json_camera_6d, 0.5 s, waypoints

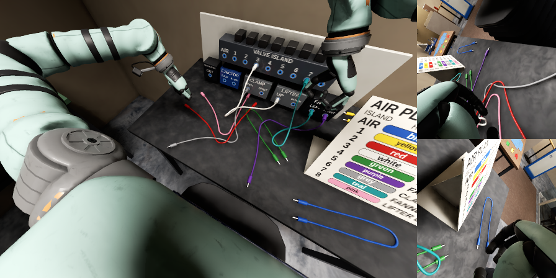R 264 -90 351, -23 45 86, 65 73 -20, 13, tips 14 21 90, 14 58 91, 6 36 62. L -94 -162 532, 11 30 95, -77 -58 27, 11, tips 14 -23 90, 14 -56 91, 5 -36 62. Base. Head 30 56. Camera 541, -4 -49 -87
{"right": {"position": [0.264, -0.090, 0.351], "rotation": [0.722, -0.515, 0.463, 0.652, 0.731, -0.203], "gripper": 0.013, "thumb": [0.014, 0.021, 0.090], "index": [0.014, 0.058, 0.091], "middle": [0.006, 0.036, 0.062]}, "left": {"position": [-0.094, -0.162, 0.532], "rotation": [-0.632, 0.757, -0.167, -0.768, -0.580, 0.271], "gripper": 0.011, "thumb": [0.014, -0.023, 0.090], "index": [0.014, -0.056, 0.091], "middle": [0.005, -0.036, 0.062]}, "base": [0.000, 0.000, 0.000], "head": [0.522, 0.977]}

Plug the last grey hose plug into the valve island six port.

{"right": {"position": [0.241, -0.019, 0.341], "rotation": [0.819, -0.299, 0.490, 0.504, 0.782, -0.367], "gripper": 0.014, "thumb": [0.014, 0.020, 0.090], "index": [0.014, 0.058, 0.091], "middle": [0.006, 0.036, 0.062]}, "left": {"position": [-0.094, -0.162, 0.532], "rotation": [-0.632, 0.757, -0.167, -0.768, -0.581, 0.271], "gripper": 0.010, "thumb": [0.014, -0.023, 0.090], "index": [0.015, -0.057, 0.091], "middle": [0.005, -0.036, 0.062]}, "base": [0.000, 0.000, 0.000], "head": [0.522, 0.977]}
